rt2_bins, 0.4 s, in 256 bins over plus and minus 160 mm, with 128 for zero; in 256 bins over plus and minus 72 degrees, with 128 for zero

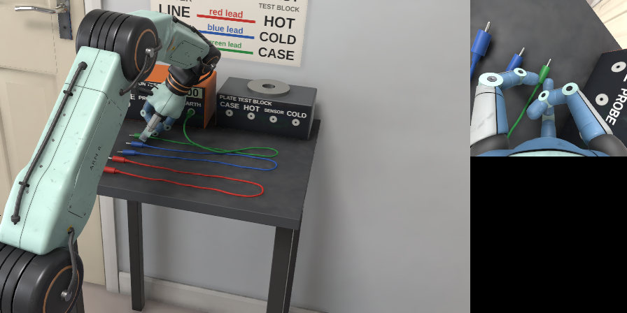R 541 200 810, -13 50 -86, 93 35 7, 15, tips 0 -25 132, -18 -10 95, -1 0 142. Camera -393 -497 1366, 80 38 -47, 46 -89 6

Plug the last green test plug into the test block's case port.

0 133 130 128 128 128 128 219 128 128 128 128 128 128 130 130 126
